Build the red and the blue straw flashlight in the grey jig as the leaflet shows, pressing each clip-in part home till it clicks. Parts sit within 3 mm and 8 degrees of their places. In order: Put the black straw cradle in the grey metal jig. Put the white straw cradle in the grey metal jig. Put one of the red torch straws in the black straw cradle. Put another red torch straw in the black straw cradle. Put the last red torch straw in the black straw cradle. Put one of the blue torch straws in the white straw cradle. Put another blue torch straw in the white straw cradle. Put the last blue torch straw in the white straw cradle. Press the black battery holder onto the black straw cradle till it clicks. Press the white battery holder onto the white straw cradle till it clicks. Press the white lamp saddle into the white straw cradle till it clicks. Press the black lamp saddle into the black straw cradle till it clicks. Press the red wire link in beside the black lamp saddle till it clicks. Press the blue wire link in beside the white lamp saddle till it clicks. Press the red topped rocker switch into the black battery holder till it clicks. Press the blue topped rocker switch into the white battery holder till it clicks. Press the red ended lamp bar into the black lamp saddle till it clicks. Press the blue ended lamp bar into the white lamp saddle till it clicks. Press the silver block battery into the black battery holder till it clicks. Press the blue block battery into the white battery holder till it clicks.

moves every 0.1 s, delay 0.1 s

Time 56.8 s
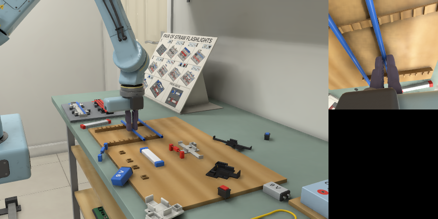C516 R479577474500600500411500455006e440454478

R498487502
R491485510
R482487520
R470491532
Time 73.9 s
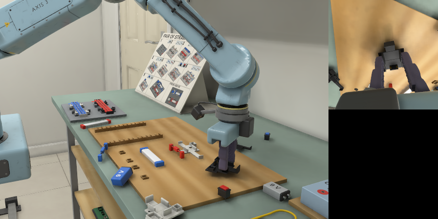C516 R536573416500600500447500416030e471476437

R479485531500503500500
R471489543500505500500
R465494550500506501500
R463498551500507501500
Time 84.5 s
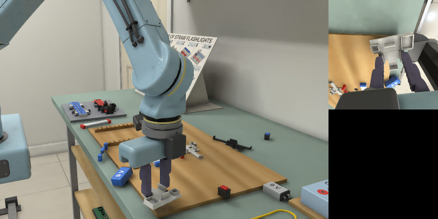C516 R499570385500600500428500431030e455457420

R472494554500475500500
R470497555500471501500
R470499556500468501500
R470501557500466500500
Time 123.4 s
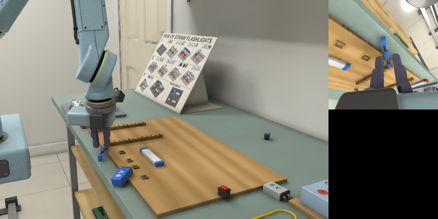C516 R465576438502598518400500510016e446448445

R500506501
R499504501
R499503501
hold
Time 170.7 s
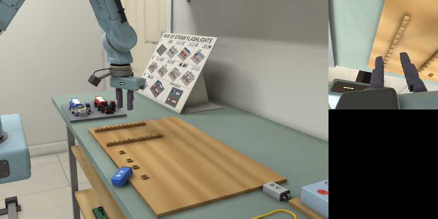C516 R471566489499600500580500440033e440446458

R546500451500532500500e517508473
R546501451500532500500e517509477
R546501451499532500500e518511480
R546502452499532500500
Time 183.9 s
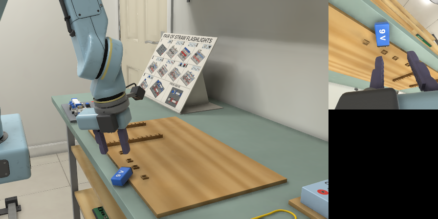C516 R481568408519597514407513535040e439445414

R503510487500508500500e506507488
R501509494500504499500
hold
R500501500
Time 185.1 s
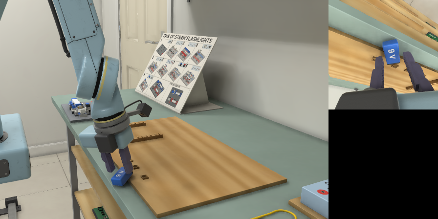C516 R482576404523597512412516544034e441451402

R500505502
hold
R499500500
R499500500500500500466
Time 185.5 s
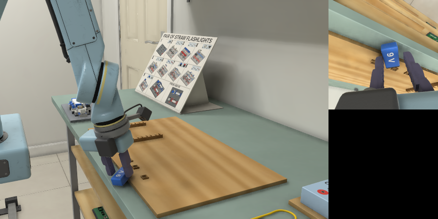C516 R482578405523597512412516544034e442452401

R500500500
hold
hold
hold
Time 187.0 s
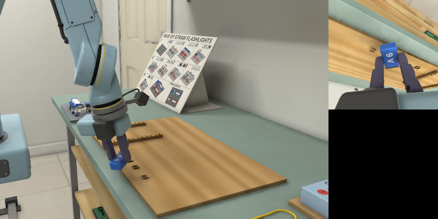C516 R481568408522597512411515542025e437445412

R478489555498490502500
R476495558498489503500
R476499559498488504500
R476500559498487504500
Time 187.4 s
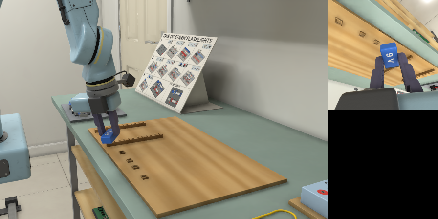C516 R472563430517598512405513529025e431438428

R476500559497486503500e492496536
R476501559497485503500e491498534
R477501556497486503500e491499536
R476501555497486503500e489500537
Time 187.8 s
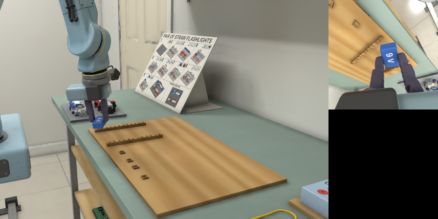C516 R460564458509599511401509505025e427437448

R476500555497486503500e487500536
R476499555496486502500e486501535
R478498555496487502500e485502533
R479498554497488502500
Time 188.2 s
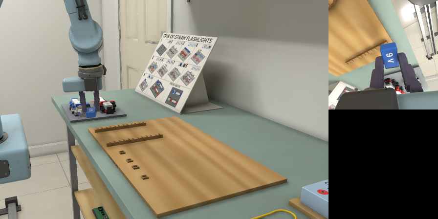C516 R451563479505600507401505487025e422437460

R479499555497488502500
R477500556497489501500
R478502553498490501500
R480503547498492501500
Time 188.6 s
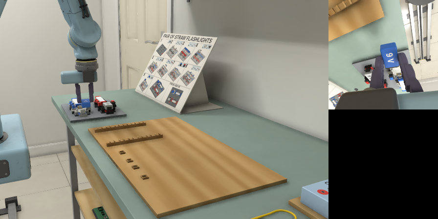C516 R441563503501600502405502469025e415439475

R484504539498494501500
R487506531499496500500
R492509521500497500500
R496511510
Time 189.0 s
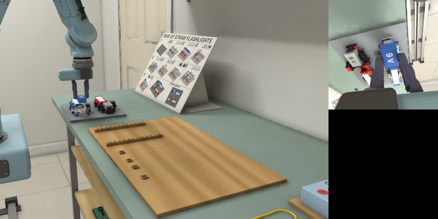C516 R434565520500600499408500460025e410443487

R499508503
hold
R500500500
hold
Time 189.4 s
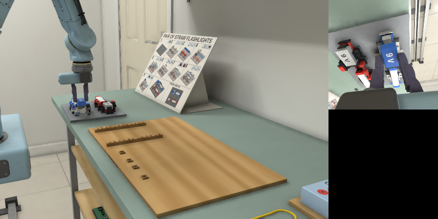C516 R433568523500600500409500459025e411446490

hold
R500502500500499500500
R500505500
R501506501
R500506500
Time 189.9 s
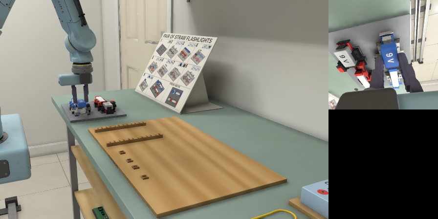C516 R433570523500600500409500458025e411447491

R500505500
R500505500
R500505501
R500505500
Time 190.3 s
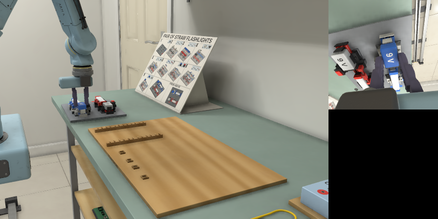C516 R433572523500600499409500458025e412448493

R500505500
R500506500
R500507500
R500507500
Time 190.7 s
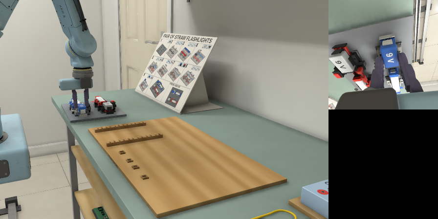C516 R433573523500600499409500458025e413449493

R500505500
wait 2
R500503500
R501501500499500500514
R501501500500500500506
hold
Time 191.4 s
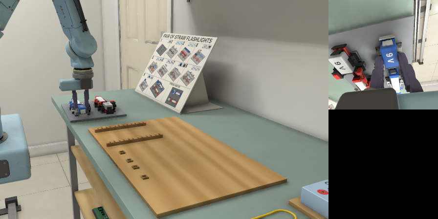C516 R433574523500600499409499458027e413449494

hold
R500499500
R501498501
R501495501
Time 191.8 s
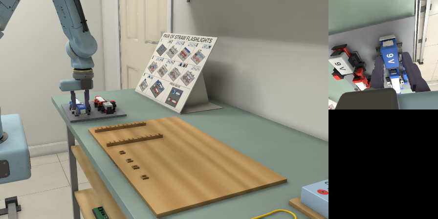C516 R433574523500600499409500458031e413449494

R501490500e498494493
R500484500e496491489
R500479501e493488486
R499473502499500500540e489486483
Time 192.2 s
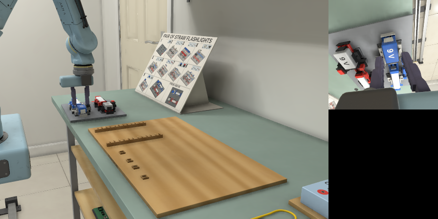C516 R434568523500600500409500458031e411445489

R498465505499500500540
R496460510500500500540
R492467519
R488480526
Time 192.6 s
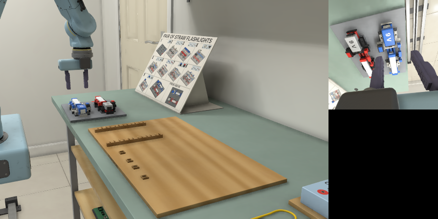C516 R432553526500600499409500458059e405439482

R487492527
R489498522
R492500517
R495500512
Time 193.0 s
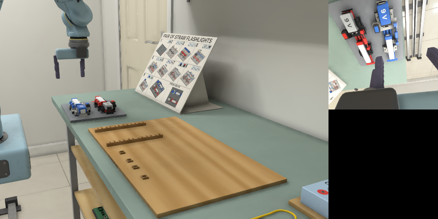C516 R427550537500600499409499458071e402441486

R498500506
hold
hold
hold
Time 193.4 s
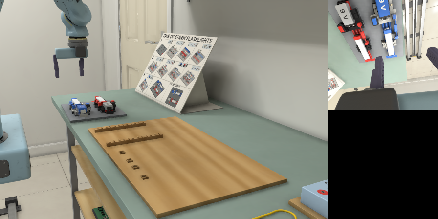C516 R426550539500600499409499458071e402441487

hold
hold
hold
hold
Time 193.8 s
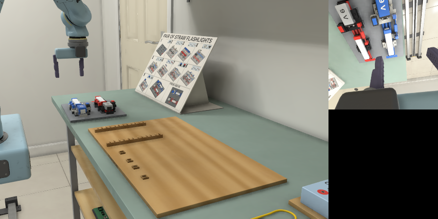C516 R426550539500600499409500458071e402441487

hold
hold
hold
hold
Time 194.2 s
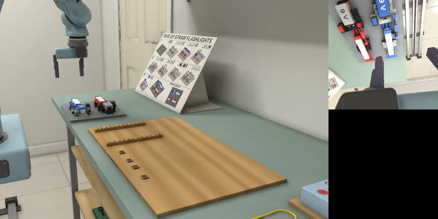C516 R426550539500600499409500458071e402441487

done
